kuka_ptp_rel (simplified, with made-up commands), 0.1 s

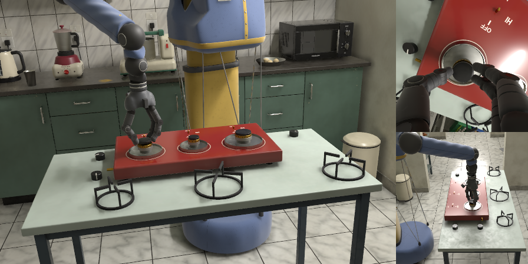R joints 94 76 -116 103 -68 -4 14, 609 -622 119, 0 0 -100, -22 98 0, 41, tips 0 -32 176, 15 32 178, -15 32 178. Torso joints 865. Base. Camera 1953 -950 632, -87 35 -34, 39 92 -5

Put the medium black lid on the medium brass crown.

PTP_REL {A1 -0.10, A2 -0.03, A3 -0.01, A4 -0.05, A5 0.11, A6 -0.03, A7 -0.02}
GRIP(26.2)
